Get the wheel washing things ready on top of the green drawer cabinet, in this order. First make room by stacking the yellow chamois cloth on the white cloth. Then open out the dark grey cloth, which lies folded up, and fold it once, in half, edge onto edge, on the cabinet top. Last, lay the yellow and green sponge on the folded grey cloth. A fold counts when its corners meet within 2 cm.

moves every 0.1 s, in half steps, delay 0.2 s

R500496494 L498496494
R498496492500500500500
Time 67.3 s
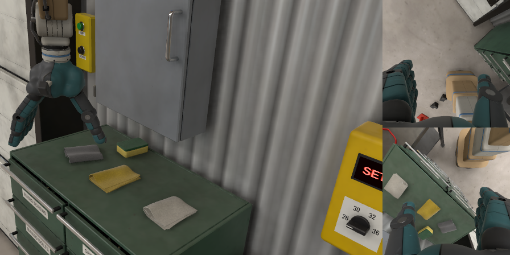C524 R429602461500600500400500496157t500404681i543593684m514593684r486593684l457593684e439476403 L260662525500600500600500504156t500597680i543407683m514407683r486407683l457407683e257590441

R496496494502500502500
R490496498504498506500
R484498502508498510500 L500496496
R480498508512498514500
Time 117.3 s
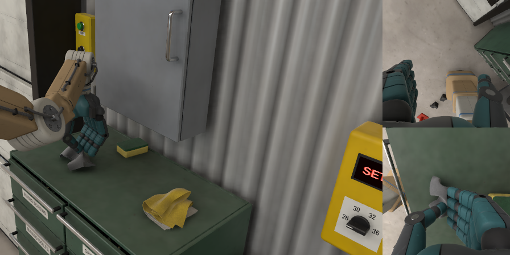C524 R426642521500600500574500567000t500488678i543513683m514513683r486513683l457513683e422589437 L260662525500600500600500504156t500597680i543407683m514407683r486407683l457407683e257591441

R514504482
hold
hold
hold
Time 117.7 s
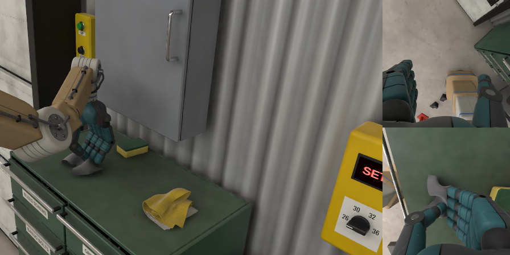C524 R431645516499600501572500569000t500488678i543513683m514513683r486513683l457513683e427591433 L260662525500600500600500504156t500597680i543407683m514407683r486407683l457407683e257591441

R498496496500498500500
R498498494502498498500
R500506488508500490500
R498512482514500482500
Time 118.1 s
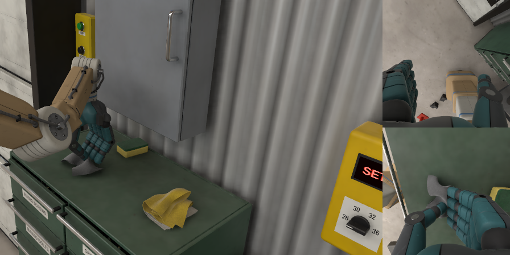C524 R431645516499600500572500570000t500488678i543513683m514513683r486513683l457513683e427591432 L260662525500600500600500504156t500597680i543407683m514407683r486407683l457407683e257591441

R496514482518500480500
R496510488518498480500
R496506490518500480500
R496504494520500480500
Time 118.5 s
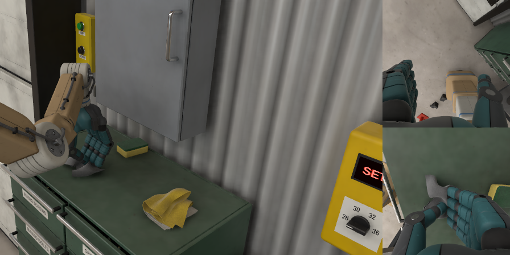C524 R431647514510599510571486569000t500488678i543513683m514513683r486513683l457513683e426599425 L260662525500600500600500504156t500597680i543407683m514407683r486407683l457407683e257591441

R496504494520500480500
R498504494518500480500
R498504494518500478500
R498504496518500480500
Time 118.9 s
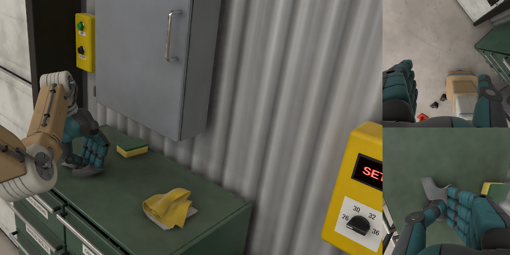C524 R431649513524594524567466566000t500488678i543513683m514513683r486513683l457513683e423607416 L260662525500600500600500504156t500597680i543407683m514407683r486407683l457407683e257590441

R498504496512500488500
hold
hold
hold
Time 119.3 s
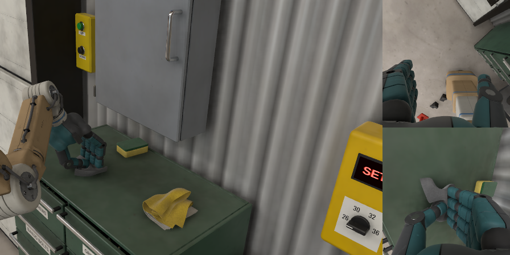C524 R431649513536587535562450561000t500489678i543513683m514513683r486513683l457513683e417614409 L260662525500600500600500504156t500597680i543407683m514407683r486407683l457407683e257590441

hold
R504498504
R510498508
R514496512
R514494510
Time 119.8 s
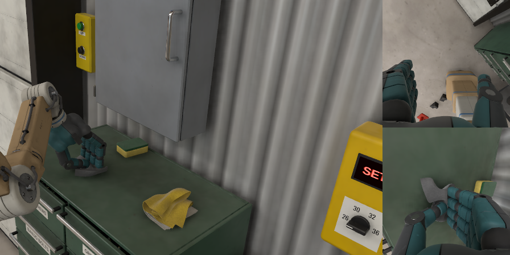C524 R432649513536586535562450561000t500489678i543513683m514513683r486513683l457513683e418613410 L260662525500600500600500504156t500597680i543407683m514407683r486407683l457407683e257590441

R512492510
R512492510
R512492510
R512492510
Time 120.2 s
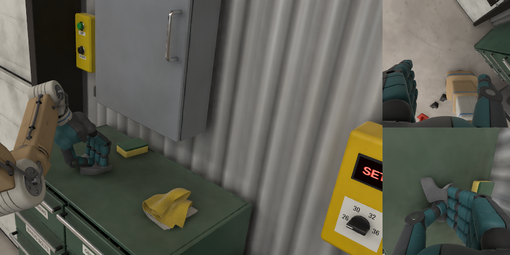C524 R435649516536587535562450561000t500489678i543513683m514513683r486513683l457513683e420611413 L260662525500600500600500504156t500597680i543407683m514407683r486407683l457407683e257590441

R512494510
R512496510
R508496506
hold
